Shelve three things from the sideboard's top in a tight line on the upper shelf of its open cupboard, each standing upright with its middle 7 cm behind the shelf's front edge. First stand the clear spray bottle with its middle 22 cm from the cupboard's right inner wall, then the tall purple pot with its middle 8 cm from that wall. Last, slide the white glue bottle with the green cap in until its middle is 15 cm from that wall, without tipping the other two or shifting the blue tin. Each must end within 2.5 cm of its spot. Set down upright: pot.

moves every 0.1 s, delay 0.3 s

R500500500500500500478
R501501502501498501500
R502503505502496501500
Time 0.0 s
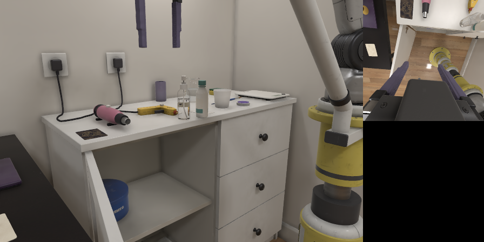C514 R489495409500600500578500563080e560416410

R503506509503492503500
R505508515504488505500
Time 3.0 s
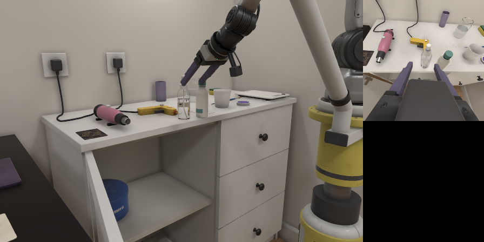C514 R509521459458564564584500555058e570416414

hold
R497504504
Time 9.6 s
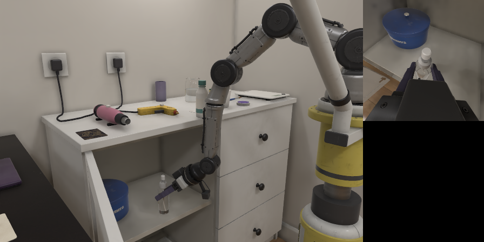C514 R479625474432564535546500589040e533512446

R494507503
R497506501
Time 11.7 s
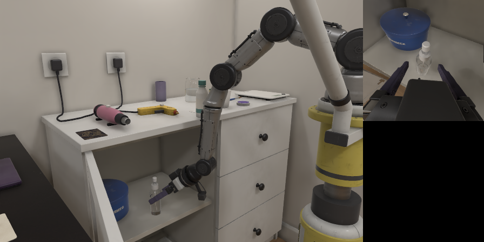C514 R479626474432564535546500589079e533514446

R543474480500501500500
R539468483
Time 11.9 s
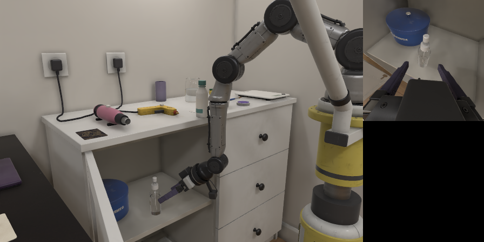C514 R491621468432564535546500589079e536506445

R535462488500501499500
R529456494500502499500
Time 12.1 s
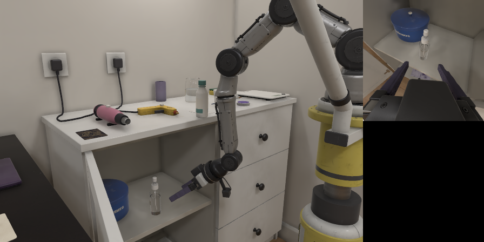C514 R498617464432564535546500589079e537504444

R522452498500503500500
R516449502500503499500
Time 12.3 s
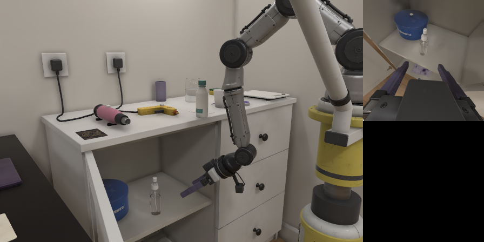C514 R507610460432565536547500588079e539497443

R511447506499503499500
R508446508499503500500
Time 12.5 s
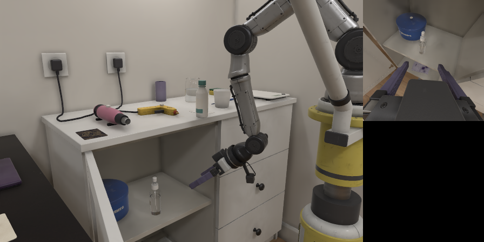C514 R515597458434565537549500587079e544483443

R507446508500503500500
R507446508500503500500
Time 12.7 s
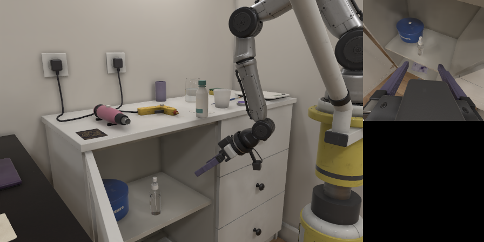C514 R518589458435566538550500587079e545476442

R507445509500504500500
R506445509500504500500
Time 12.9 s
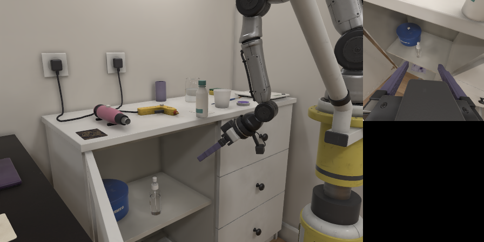C514 R520574460436566539552500585079e553457441

R506446509500503500500
R505447511501504500500
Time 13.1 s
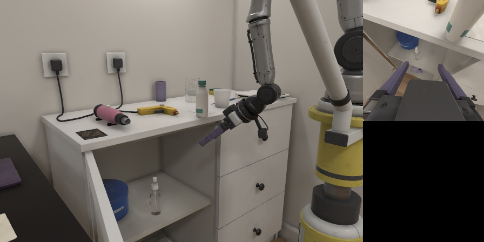C514 R522562462437567540554500584079e560444438

R503448514501504500500
R499449520500505500500
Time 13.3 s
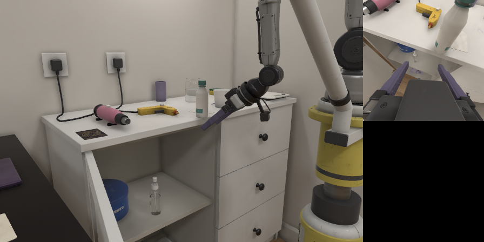C514 R524550464438567542557500582079e569432433

R495452527500506500500
R491458533500506500500
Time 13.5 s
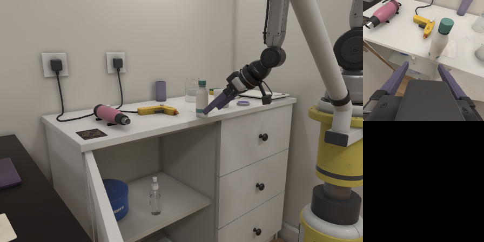C514 R525541465439566544559500581079e573427430

R486464538500506500500
R482472543500505500500
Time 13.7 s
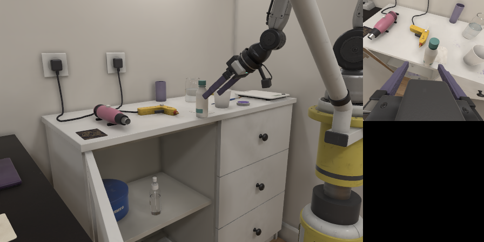C514 R525529470441566546561500579079e582419425

R479480546500505500500
R477487548500505500500
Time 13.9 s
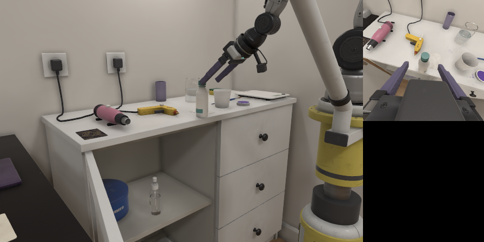C514 R523520477443566549565500576079e587415422

R475492548500504500500
R474496548500504500500
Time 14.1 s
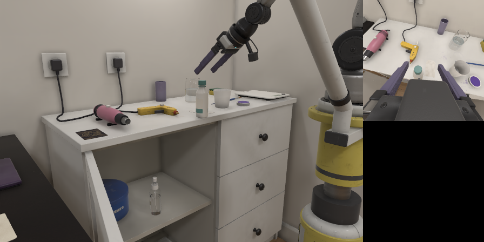C514 R518512489446567551568500573079e585414426

R474499548500503500500
R474503548500503500500
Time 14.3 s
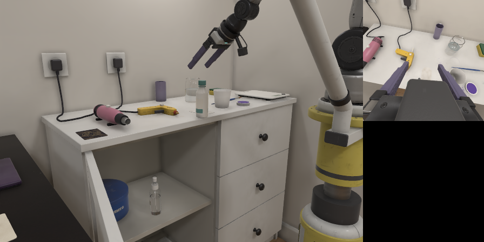C514 R514510497447567552571500571079e583415428

R474507548500503500500
R474511547
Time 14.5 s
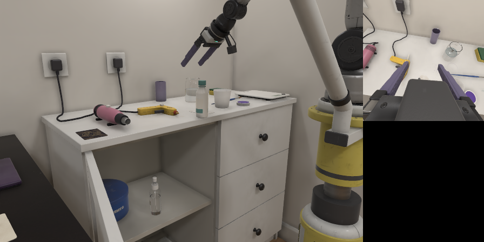C514 R507509510450568554573500568079e575419439

R475514546501502500500
R477518544500502500500
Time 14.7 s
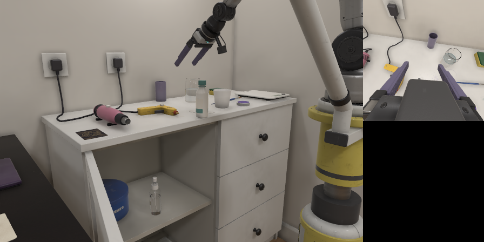C514 R501510521451568555575500567079e569424446

R479520541500502500500
R482519534
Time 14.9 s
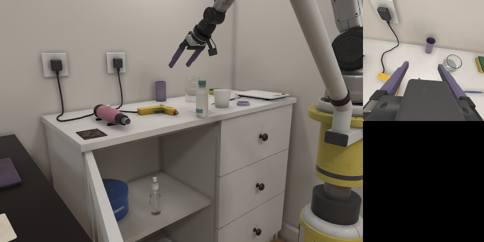C514 R497512529452568555575500566079e566427450

R485515526
R490511518
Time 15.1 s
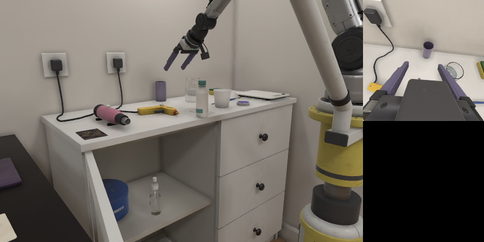C514 R491517541453569556577500564079e559437461

R494507511500501500500
R497503505
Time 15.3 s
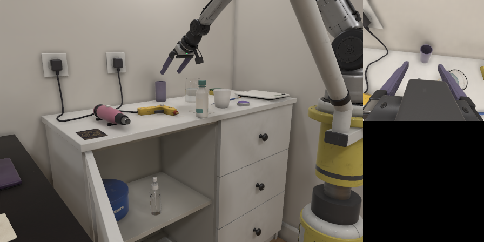C514 R488520547454569556577500564079e557440463

hold
hold
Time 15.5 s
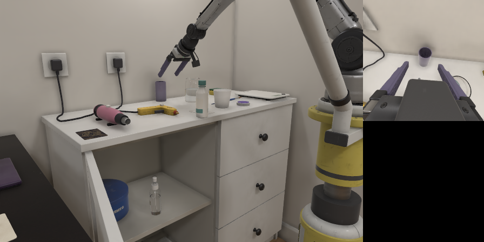C514 R485522551453568556577500564079e555445467

R497504503
R494508508
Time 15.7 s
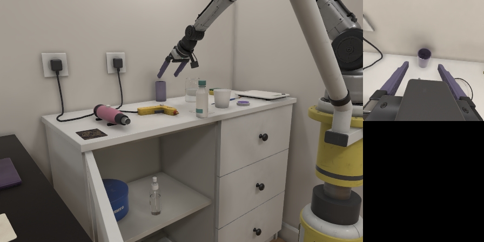C514 R485523553454569556578500563079e554446467

R491514513
R488519517
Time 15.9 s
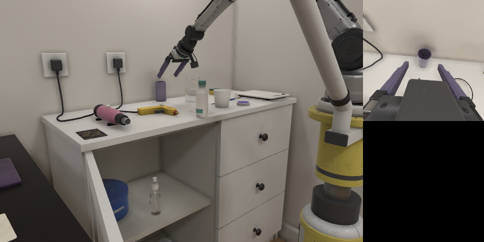C514 R484524553454569556578500563079e554447468

R485522519
R484521519
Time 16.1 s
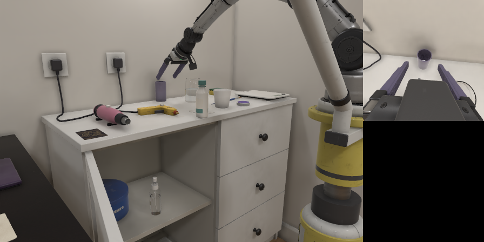C514 R483526555454569556577500563079e553449469

R487520516
R489516512
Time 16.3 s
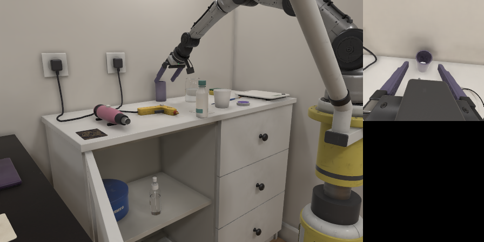C514 R480530559454569556577500563079e551454472

R492510509
R495506505
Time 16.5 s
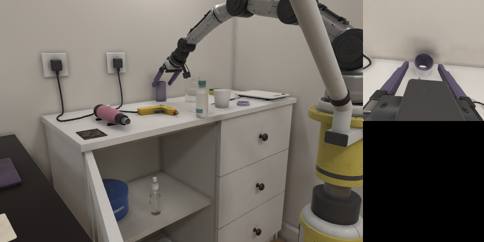C514 R476536564454569556577500563079e547466476

R498503503
hold
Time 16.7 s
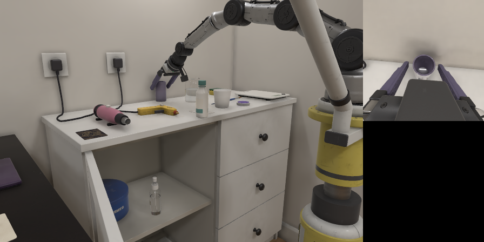C514 R474539566454569556577500563079e546470478

hold
hold
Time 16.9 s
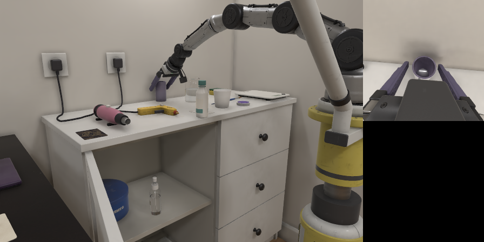C514 R474539567454569556577500563079e546471478

R500500500500500500460
R500500500500500500460
R500500500500500500460
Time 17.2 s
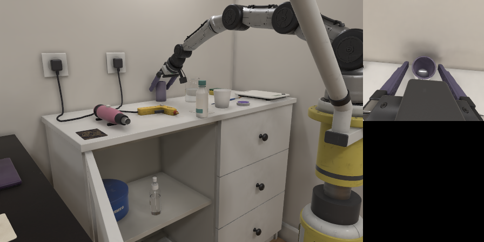C514 R474539567454569556578500563079e546472478

R500500500500500500460
R500500500500500500490
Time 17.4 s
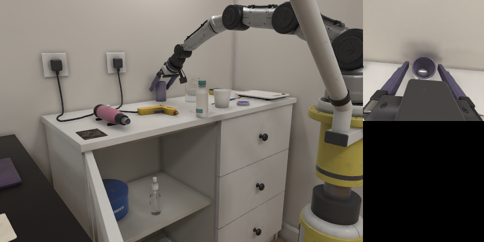C514 R474539567454569556578500563064e546472478

R500500500500500500490
R500499499500500500490
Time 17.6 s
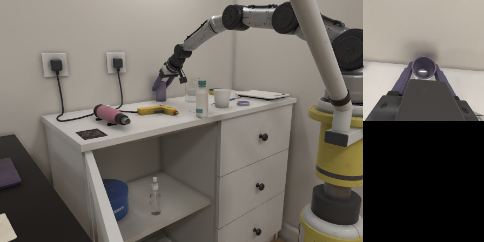C514 R474539567454569556578500563051e546472478

R502494497
R505487494
R509476490
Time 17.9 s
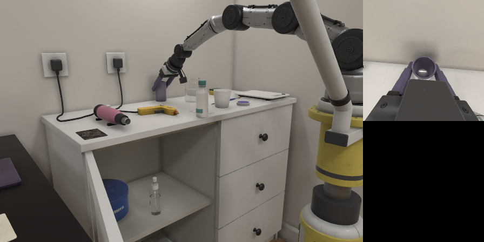C514 R474539567454569556578500563051e546472478

R514470484
R520467476
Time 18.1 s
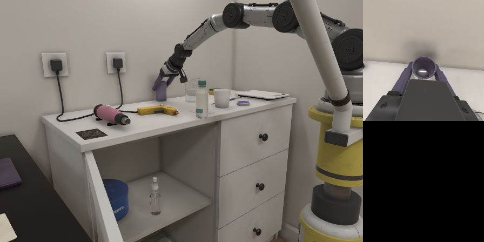C514 R475537566454569556577500563051e547468477

R526470469
R530478464500500500500
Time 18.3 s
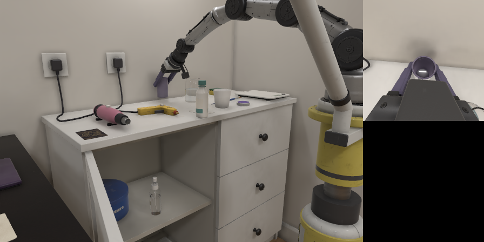C514 R478531562454568557578500563051e549460474

R533486462
R534493460
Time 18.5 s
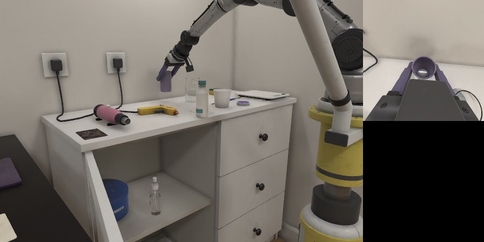C514 R483524555454568557578500563051e553449469

R535497460
R535499460
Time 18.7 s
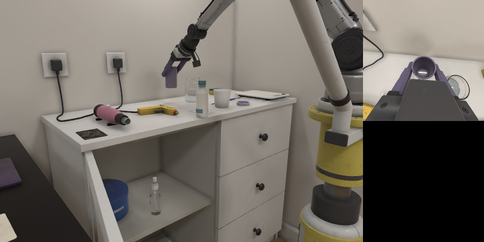C514 R489521549454568557578500563051e556444466

R534499460
R534499460
